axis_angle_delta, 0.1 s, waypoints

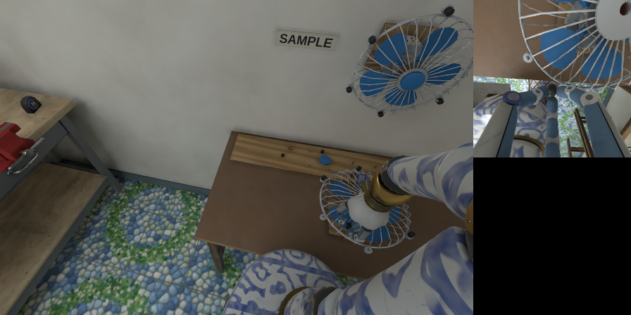R 304 -89 952, -4 1 -100, -44 -90 1, 10, tips 0 -15 146, 13 8 146, -8 5 144. Base. Camera 14 168 1548, 61 14 -78, 23 -97 0

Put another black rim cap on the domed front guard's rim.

position: -3.4 -6.6 -1.5; rotation: 0.38 -0.02 -0.93 4.8; gripper: 0.1; thumb: 0.0 0.4 -0.2; index: -0.4 -0.6 -0.3; middle: 0.0 0.0 -0.1
base: 0.0 0.0 0.0
